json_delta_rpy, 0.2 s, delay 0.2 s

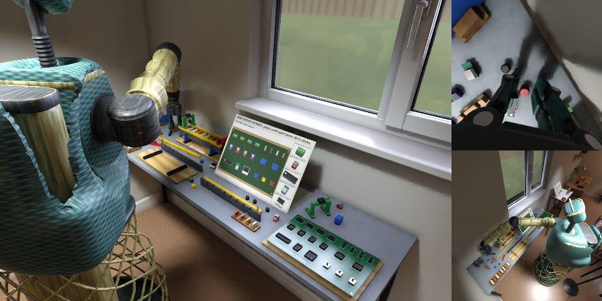R 953 -25 757, -1 0 -100, -1 -100 0, 30. Base. Camera -715 -627 1515, 87 15 -47, 17 -99 -1

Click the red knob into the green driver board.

{"arm": {"position": {"x": -0.4, "y": 0.0, "z": 0.1}}}
